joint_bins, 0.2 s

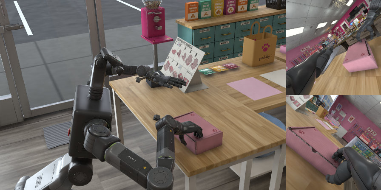R joints 85 50 -68 131 42 -67 54, 515 -89 840, 28 15 -95, 84 44 32, 57, tips 15 11 124, 21 83 125, 4 84 126, -12 83 122, -28 85 109. L joints 122 89 -102 123 113 -24 -22, 503 259 912, 42 -37 -83, -60 57 -56, 28, tips 56 -104 74, 26 -141 100, 4 -153 102, -18 -145 97, -40 -123 85. Torso joints 129. Base. Camera 152 -1347 1738, 10 89 -45, 99 -14 -5

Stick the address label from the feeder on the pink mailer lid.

128 128 128 128 128 128 128 154 128 128 128 128 128 128 128 128 128 128 128 128 128 128 128 127 154 130 130 147 130 103 77 128 128 128 128 128 128 128 128 128 128 128 128 128 128 128 128 128 128 128
